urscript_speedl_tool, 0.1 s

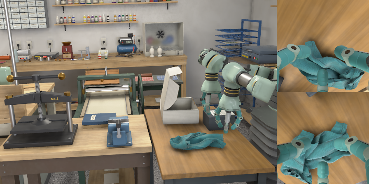R 330 484 1366, -1 100 -4, 54 -3 -84, 40, tips 0 -28 147, 23 14 147, -24 14 147. L 357 497 1184, -5 99 10, -34 8 -94, 40, tips 0 28 146, 25 -15 146, -24 -14 147. Base. Camera 622, -1 27 96, 100 3 0

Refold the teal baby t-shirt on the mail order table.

speedl(in_tool([0.027, 0.026, 0.069, -0.06, -0.01, 0.40]), a=5) # right
rq_move(183) # right
set_thumb([0.000, 0.000, 0.000]) # right
set_index([0.000, 0.000, 0.000]) # right
set_middle([0.000, 0.000, 0.000]) # right
speedl(in_tool([-0.009, -0.064, 0.049, -0.06, 0.08, -0.22]), a=5) # left
rq_move(183) # left
set_thumb([0.000, 0.000, 0.000]) # left
set_index([0.000, 0.000, 0.000]) # left
set_middle([0.000, 0.000, 0.000]) # left
set_base([0.000, 0.000, 0.00])
